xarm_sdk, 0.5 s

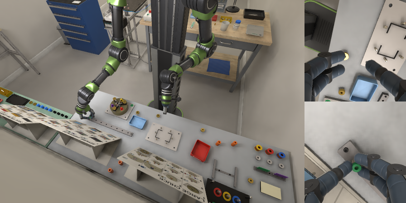R 561 -297 888, 0 0 -100, -90 44 0, 4, tips 0 -12 145, 12 7 146, -12 10 147. L 303 199 1014, -1 0 -100, 94 34 -1, 30, tips 0 24 145, 12 -23 146, -12 -22 147. Base. Camera 762 405 1808, -48 -32 -81, -50 86 -4
right.set_servo_cartesian([560.8, -296.7, 887.8, 179.8, -0.2, -115.9])
right.set_gripper_position(25)
right.move_thumb(0.0, -12.1, 145.3)
right.move_index(11.5, 7.3, 145.9)
right.move_middle(-11.5, 10.0, 146.8)
left.set_servo_cartesian([303.1, 198.8, 1013.6, -179.5, -0.4, 110.0])
left.set_gripper_position(200)
left.move_thumb(0.0, 24.0, 145.4)
left.move_index(11.5, -23.0, 146.4)
left.move_middle(-11.5, -22.4, 146.6)
base.move(0.0, 0.0, 0.0)

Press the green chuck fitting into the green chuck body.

right.set_servo_cartesian([555.4, -291.8, 915.9, 179.8, -0.2, -115.9])
right.set_gripper_position(0)
right.move_thumb(0.0, -9.1, 143.9)
right.move_index(11.5, 6.2, 145.7)
right.move_middle(-11.5, 7.0, 145.3)
left.set_servo_cartesian([303.0, 198.8, 1013.6, -179.5, -0.3, 110.0])
left.set_gripper_position(203)
left.move_thumb(0.0, 24.4, 145.3)
left.move_index(11.5, -23.2, 146.4)
left.move_middle(-11.5, -22.7, 146.6)
base.move(0.0, 0.1, 0.0)
